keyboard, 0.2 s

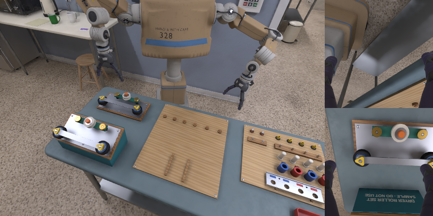R -288 567 806, -1 100 -1, 94 0 -35, 126, tips 0 -75 146, 0 74 147. L 432 737 801, -24 97 -9, 37 0 -93, 126, tips 0 75 146, 0 -74 147. Base. Camera 1653, 0 71 70, 100 0 0

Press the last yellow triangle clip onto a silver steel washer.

R> d12 r4 w4
